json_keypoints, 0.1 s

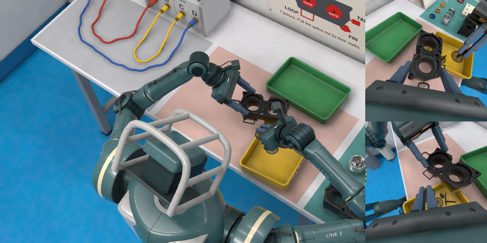R 406 -39 133, 22 70 -68, 95 -30 1, 6. L 481 54 126, 17 -68 -71, -97 -25 0, 73. Base. Camera -365 -492 1594, 39 39 -83, 54 -83 -14
{"right": {"points": [379.2, -123.7, 214.2, 393.5, -35.4, 133.1, 418.5, -43.2, 133.3]}, "left": {"points": [460.5, 135.3, 211.0, 436.3, 42.0, 125.7, 526.7, 65.3, 125.6]}, "base": [0.0, 0.0, 0.000]}

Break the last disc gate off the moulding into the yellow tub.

{"right": {"points": [365.0, -134.0, 174.9, 379.2, -47.5, 92.3, 398.6, -53.0, 92.4]}, "left": {"points": [460.3, 135.5, 211.5, 440.9, 43.1, 126.3, 521.9, 64.0, 126.3]}}
